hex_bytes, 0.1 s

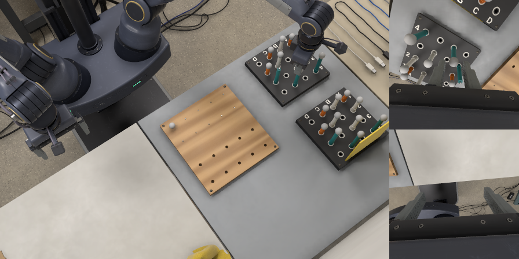R -381 1003 411, 0 100 0, -83 0 -56, 110. L 266 1128 696, 0 100 0, -50 0 -86, 32. Base. Camera 2063, -4 92 40, 100 5 0

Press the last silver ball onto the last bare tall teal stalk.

80080080080080080000078F88975A800800800B54800800800
